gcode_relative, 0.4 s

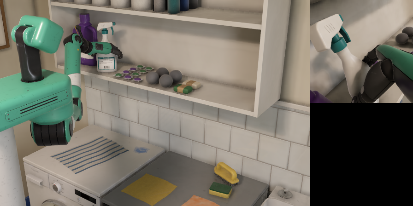R 844 469 567, 67 47 -57, 58 -82 0, 119, tips 21 -14 152, 29 129 153, 6 130 154. Camera -658 -972 1124, 74 55 -38, 59 -81 -1

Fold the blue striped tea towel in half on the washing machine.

G91 G1 X-19.2 Y-13.7 Z1.0
